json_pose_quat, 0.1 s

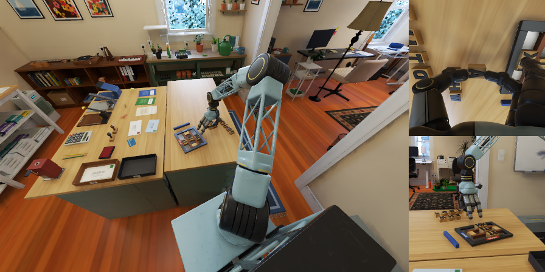R 725 -256 61, 0 6 -100, -5 100 6, 32, tips 0 -29 158, 30 101 173, 0 26 160, -30 101 174. Camera 11 167 845, 60 -31 -74, -45 -89 0
{"arm": {"position": [0.725, -0.256, 0.061], "rotation": [0.001, 0.025, -0.999, -0.031], "gripper": 0.032, "thumb": [0.000, -0.029, 0.158], "index": [0.030, 0.101, 0.173], "middle": [0.000, 0.026, 0.160], "ring": [-0.030, 0.101, 0.174]}}

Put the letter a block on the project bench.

{"arm": {"position": [0.718, -0.296, 0.059], "rotation": [0.001, 0.025, -0.999, -0.029], "gripper": 0.017, "thumb": [0.000, -0.026, 0.157], "index": [0.030, 0.100, 0.174], "middle": [0.000, 0.020, 0.158], "ring": [-0.030, 0.100, 0.174]}}
